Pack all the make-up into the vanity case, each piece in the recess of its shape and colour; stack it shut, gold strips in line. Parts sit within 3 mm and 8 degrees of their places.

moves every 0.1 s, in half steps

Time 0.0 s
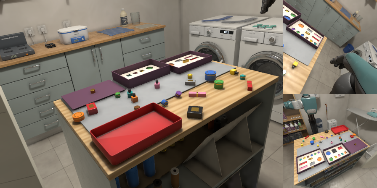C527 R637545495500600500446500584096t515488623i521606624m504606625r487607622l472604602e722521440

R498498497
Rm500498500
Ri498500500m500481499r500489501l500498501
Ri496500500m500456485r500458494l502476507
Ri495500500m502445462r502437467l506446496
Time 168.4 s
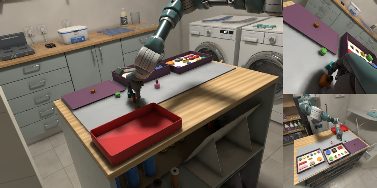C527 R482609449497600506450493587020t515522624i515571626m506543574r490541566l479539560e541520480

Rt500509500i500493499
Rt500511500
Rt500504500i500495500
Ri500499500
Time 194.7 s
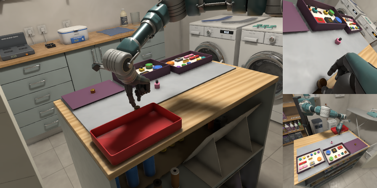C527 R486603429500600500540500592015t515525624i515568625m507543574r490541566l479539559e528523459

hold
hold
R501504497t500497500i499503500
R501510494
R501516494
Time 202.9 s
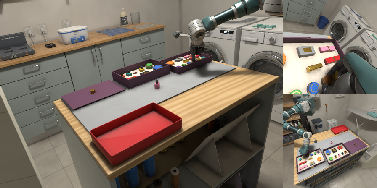C527 R560606541498600504523496597009t515530624i515564625m507545563r490543556l478542551e633529503

hold
hold
hold
R502500499
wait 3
Rt501505499i501495499
R501500497t500501500i500499500
Rt500499500i500501500
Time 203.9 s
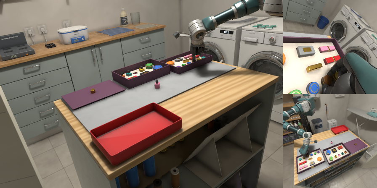C527 R560606541499600504523496597010t515529624i515565626m507545563r490543556l478542551e633529503

Rt500498500i500502500
Rt500498500i500502500
Rt500498500i500502500
Rm500500501
Rm500499505r500499502l500499501
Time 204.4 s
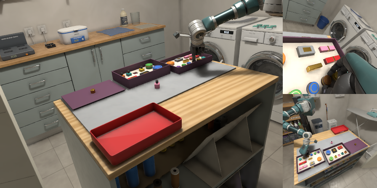C527 R560606541499600504523496597014t515527624i515568626m507545563r490543556l478542551e633529503

Rt500499500m500498507r500498506l501498505
Rt500498500m500498508r500498504l501497505
R501494497m500500505r500499507l501499506
R501486497m499501503r500499505
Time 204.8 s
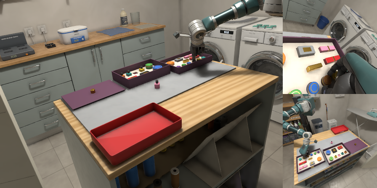C527 R560606541499600504523496597015t515525624i515568626m507543571r490541561l479539556e633529503

R498470497m499500502l500500503
R492456495m500500502r500500502l500500502
R470450491e484502505
R440456484500498500500e455504515
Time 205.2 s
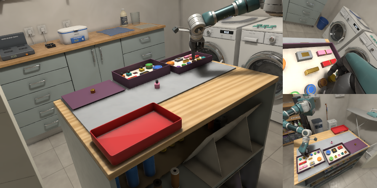C527 R558598540499600504523496597015t515525624i515568626m506543574r490540566l479539559e634528503

R413468475e424502523
R402480466502498499500e406492525
R401488457502498499500e399492520
R405494452502496499500
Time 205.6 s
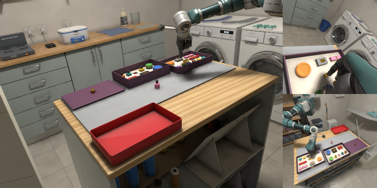C527 R540594534499600505521495598016t515525624i515568626m507543574r490541566l479539559e617527507

R411496443
R417498434502498499500
R423498426502498499500
R431500419502496499500
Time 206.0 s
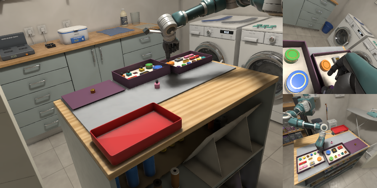C527 R524594523500600506520494598016t515525624i515568626m507543574r490541566l479539559e597525508

R439500413
R449500407500496500500
R459504403
R467508400500498500500
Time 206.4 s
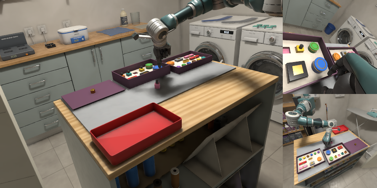C527 R511594502500600507517494598016t515525624i515568626m507543574r490541566l479539559e580523504

R475512399500498500500
R483516404501496497500e432492475
R490520418e439494475
R494522435500498500500e453498478
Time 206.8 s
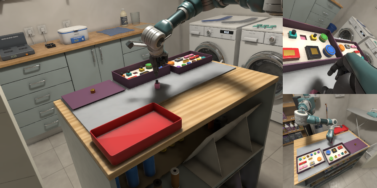C527 R507598483501600507515493599016t515525624i515568626m507543574r490541566l479539559e566522499

R499524458
R501522480
R503516493
hold
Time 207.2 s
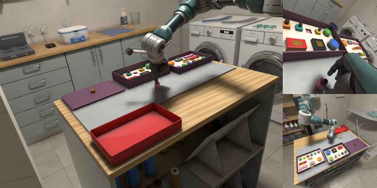C527 R507603478501600507515493599016t515525624i515568626m507543574r490541566l479539559e562524496

hold
hold
R503504498500496500500t501497501i500503500
R503510498498494501500
R503516498498494501500t500498500
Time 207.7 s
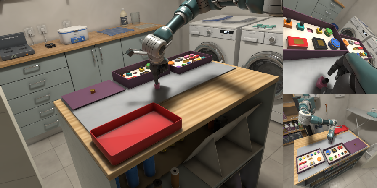C527 R507604477501600506513494599019t515523625i515570626m507543574r490541566l479539559e562524497

R502518499
R501520497500498500500
R502516499
R502512499
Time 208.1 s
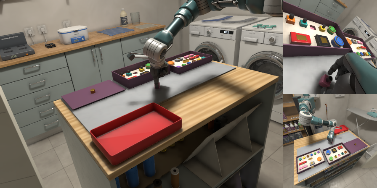C527 R507608477501600506511494599020t515523624i515571626m507543574r490541566l479539559e561525496

R502506499
hold
R503500498
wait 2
Rt500503500i500497500
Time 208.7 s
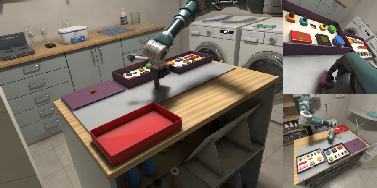C527 R507609477501600506511494599020t515523624i515571626m507543574r490541566l479539559e561526496

Rt500508500i500491500
Rt500502500i500497500
Rt501507499i501493498m500500499r500500499l500500499
Rt500503500i500495500m499500500r500499500l500499500
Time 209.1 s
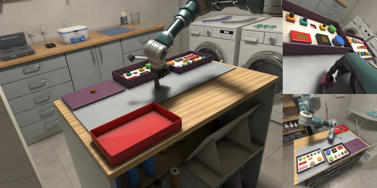C527 R507609477501600506511494599012t515527624i516565625m507544574r490541566l479539559e561526496

Ri500496500
Rt500501499i500498499
Rt501506498i501494497m500500498r500501498l501501498
R502498499t501510497i501490496m501500497r500500497
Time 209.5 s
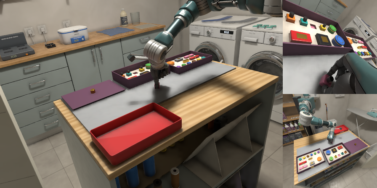C527 R507609477501600506511494599010t515528624i516563625m506544573r490540565l479539558e561526496

R502488499i501491498r500500497l501501497
R502476499m500500497r500500497
R499458503500496500500t501510498m500500497r500500497l500500498
R493444512500490500500i502490497m500500497r500500497l500500498
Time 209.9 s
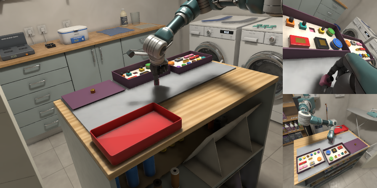C527 R506603478500600506509494599009t515529624i515563625m507544569r490540561l479540555e563524497

R480434532500480500500t500511497m500500497r500500497l500500498
R468434554502470499500
R457446573502464499500t501511497i501490497m500500497r500501497l500501498
R452462581500462500500
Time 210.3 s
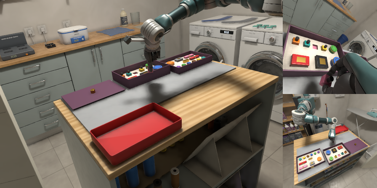C527 R499591490500600506488494599009t515529624i516563625m507544566r491540558l479540553e571521501

R450478585501462502500m500500497l500501498
R450490585501462502500m500501498r499501499
R447502584501460502500
R449510583501460502500
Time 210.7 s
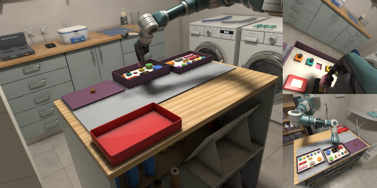C527 R487590508498600505461494592010t515529624i516563625m507545563r490541557l478541552e577522503

R454522580501462502500m500501499r500502499l500501499e501502497
R459534569501466502500e489502498
R471544547502474503500e483506496
R484548527502482503500e485510495
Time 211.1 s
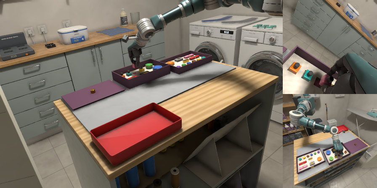C527 R480596520497600505444494582010t515529624i516563625m507545562r490543556l478542551e575522503

R495540510501490502500e485508495
R500528500
R502514496
hold
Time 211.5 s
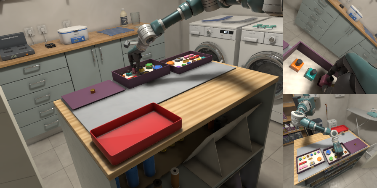C527 R479603521496600505440493580010t515529624i516563625m507545562r490543556l478542551e574523502

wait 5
R503496498
hold
hold
hold
R501504497509502499500
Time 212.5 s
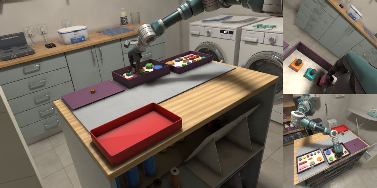C527 R479603521496600505440493580010t515529624i516563625m507545562r490543556l478542551e574523502

R499508498517502496500
R500510496512502497500
R501506497
R504504495
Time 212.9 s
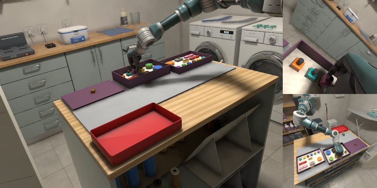C527 R478605521498599513441488580010t515529624i516563625m507545562r490543556l478542551e571524501

R503502493
R501502494494500502500
R503502501487500501500
R503502505485500503500
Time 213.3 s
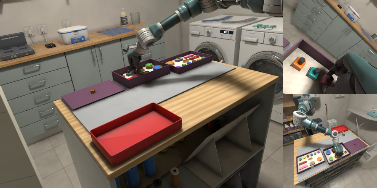C527 R478606521497599510441490580010t515529624i516563625m507545562r490543556l478542551e571524501

R503502505488500503500
R504500502492500503500
hold
hold
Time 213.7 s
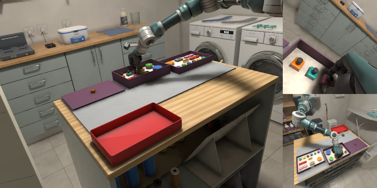C527 R479606522496600502441496581010t515529624i516563625m507545562r490543556l478542551e572524502

hold
R501500497t501505499i501495499
Rt499500500i500499500
R504500495t500499500i500501500
Rt500498500i500502500
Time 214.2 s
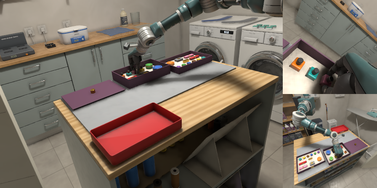C527 R478607521496600502441496581012t514527624i516564625m507545562r490543556l478542551e572524502

R505490497t500498500i500502500
R503480498
R502466496
R502456496i500502500m500499505r500498504l500498504
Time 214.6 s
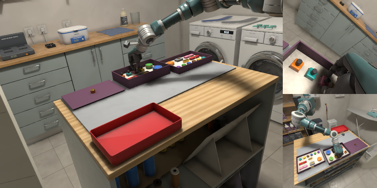C527 R479603521496600502441496581015t515526624i516566625m507545562r490543556l478542551e574524502

R503440498m500498507r500499503l500499503
R503434498m500499508r500498507l501498506
R502450499m500499506r500500504l501500503
R500476500m500500505r500500504l500500503
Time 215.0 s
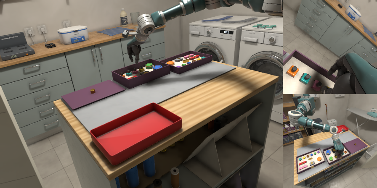C527 R479592521495600502441495581015t514526624i516568625m507544571r490541562l479540556e577522503

R500498500m500500502r500500502l500500502
R502508499i499500500m499500502r500500502
R503508498
Rr500500502l500500501
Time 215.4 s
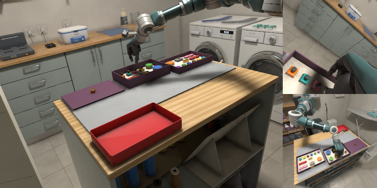C527 R478593522496600502441496581015t514525624i515568625m506543574r490541564l478540558e577522503

Rr500499501
Rr500499501
Ri500501500l501499501
Rt500496501i500506501m500500504
Rt500485502i501516502m499505523
Rt500472501i504528501m499528544
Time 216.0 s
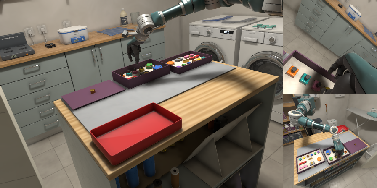C527 R478593522496600502441496581030t514517626i516580627m505544589r490540566l479539560e577522503

Rt501469499i508529498m500552544
Rt501476497i507520497m501552527
Rm501537507
Rm501518500
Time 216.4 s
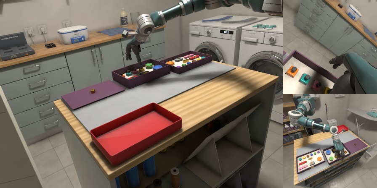C527 R478593522496600502441496581096t515489623i523604625m506601626r490540566l479539560e577522503

hold
hold
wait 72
R503490498t500508501i500497500m500496500
R507480500t500514501i500491500m500491500
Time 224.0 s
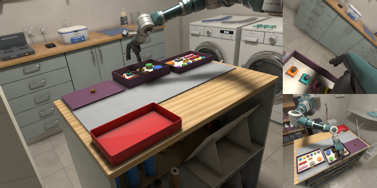C527 R479592522496600502441496581096t515489623i523603625m506605625r490540566l479539560e577522503

R525472505499500498500t500516501i500490500m500488500
R548470512t500513500i501493499m500488500
R573476522t500513500i501492499m500488500
R591484527t500514500i500489500m500488500
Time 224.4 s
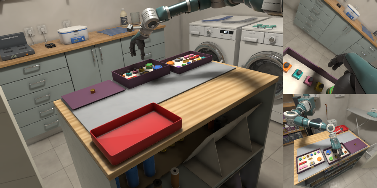C527 R487587524496600502441496581068t515508624i524591625m506590625r490540566l479539560e586523506

R602494529499500498500t500514500i500488500m500488500
R605498530t500511500i500488500m500488500e600524504
R606504532498498497500t500509500i500488500m500488500e600528500
R604510533t500507500i500488500m500488500e598524494
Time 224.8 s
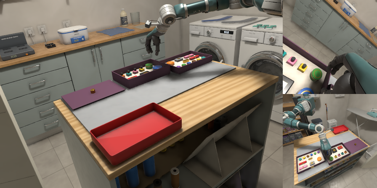C527 R508586532497600502441497581038t515522624i524575625m506575625r490540566l479539560e608527508

R604516533t500501500i500499500m500499500e592520488
R605518530499500498500t500506498i500497499m500497499r500500498l500501498e589520483
R605520530t500501500i500497500m500497500r499500500l500501500e584516479
R603524531499500498500t500502500i500496500m500496500r499500500l501500500e579516475
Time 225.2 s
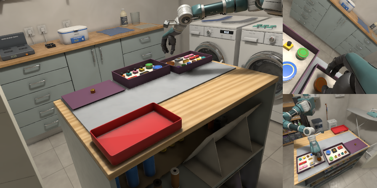C527 R526589538498600501440498580028t515527624i524571625m506570625r490540565l479539559e627531504

R595528529t500504499i499496499m500496499r500500498l500500499e569512474
R586530526499500498500t500499500i499500500m501500500r501500501l500499501e560506475
R570530519t500502500i500498500m500498500r501500500l500499500e546502480
R552530514499500498500t500497501i501501501m500501501r500500502l500500501e529504486
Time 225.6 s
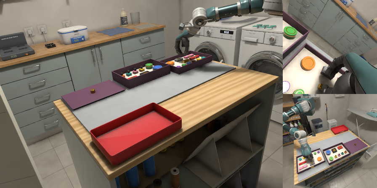C527 R547596545499600500440499580023t515528624i523567625m507567625r490540566l479539559e641533499

R529526508t500501500m499499500r499500500e510508493
R512522504t500498500m500501500
R502512499
hold
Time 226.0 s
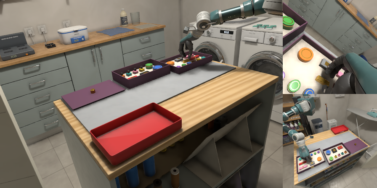C527 R551600546500600500440500580024t515528624i524567625m506566625r490540566l478539559e643534498

hold
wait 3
R498500497
hold
hold
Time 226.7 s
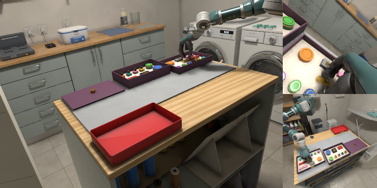C527 R550601546500600500440500580025t515527624i524567625m506567625r490540566l478539559e642534498

R499498498
hold
R499500498
R499506498
R498514497
R498518497
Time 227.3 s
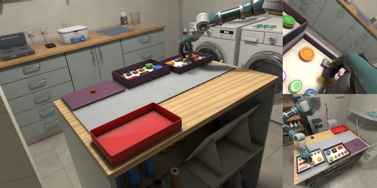C527 R550603546500600500440500580025t515527624i524567625m506567625r490540566l478539559e642534498

R501520497
R501518497
R501512497
R498506497
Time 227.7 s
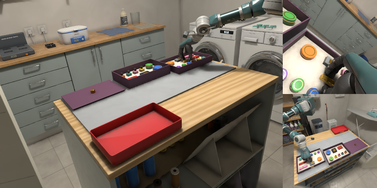C527 R550606546500600500440500580025t515527624i524567625m506567625r490540566l478539559e641534499

hold
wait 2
Rt500504500i500495500m500496500
hold
Ri500494500m500495501
